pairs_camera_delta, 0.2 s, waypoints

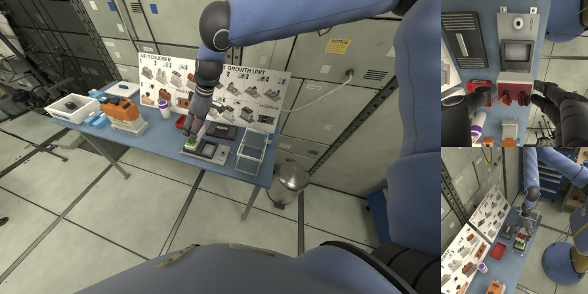R -101 -83 621, -26 54 80, -36 71 -61, 66, tips 0 -45 177, 15 44 178, -15 44 178. Camera 576, 0 -64 -77

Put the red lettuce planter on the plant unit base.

position x=+40 y=+41 z=+18 rotation rx=-0.6 ry=-0.3 rz=-1.0 grip=-15 thumb thumb_x=+0 thumb_y=+19 thumb_z=-3 index index_x=+0 index_y=-15 index_z=-2 middle middle_x=+0 middle_y=-15 middle_z=-2
